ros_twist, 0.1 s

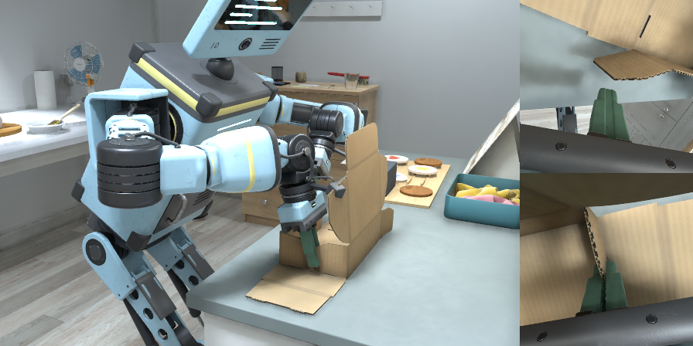R 479 -245 28, 27 -1 -96, -3 -100 0, 2. L 360 30 46, -1 -55 -83, 10 -83 55, 0. Base. Camera 780 -1100 447, -42 87 -27, 90 44 1

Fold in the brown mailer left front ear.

right_twist: {linear: {x: 0.000, y: 0.000, z: 0.000}, angular: {x: 0.00, y: 0.00, z: 0.00}}
right_gripper: {position: 0.000}
left_twist: {linear: {x: 0.010, y: 0.010, z: -0.030}, angular: {x: -0.06, y: -0.21, z: -0.37}}
left_gripper: {position: 0.000}
cmd_vel: {linear: {x: 0.000, y: 0.000}, angular: {z: 0.00}}
